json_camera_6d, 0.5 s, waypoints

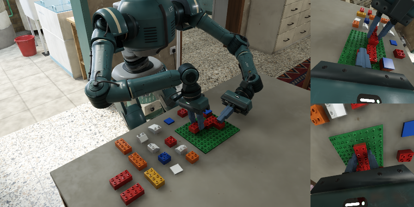R 158 78 921, 23 85 47, -59 -27 76, 30. L 251 61 939, -70 68 -23, -62 -41 67, 0. Base. Camera 626, -4 -83 -56
{"right": {"position": [0.158, 0.078, 0.921], "rotation": [-0.777, 0.454, -0.435, -0.586, -0.269, 0.765], "gripper": 0.030}, "left": {"position": [0.251, 0.061, 0.939], "rotation": [-0.362, -0.611, -0.703, -0.618, -0.407, 0.673], "gripper": 0.000}, "base": [0.000, 0.000, 0.000]}

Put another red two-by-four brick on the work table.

{"right": {"position": [0.146, 0.066, 0.905], "rotation": [-0.777, 0.455, -0.435, -0.586, -0.271, 0.764], "gripper": 0.001}, "left": {"position": [0.252, 0.070, 0.947], "rotation": [-0.372, -0.594, -0.713, -0.620, -0.413, 0.667], "gripper": 0.000}, "base": [-0.001, 0.000, 0.000]}
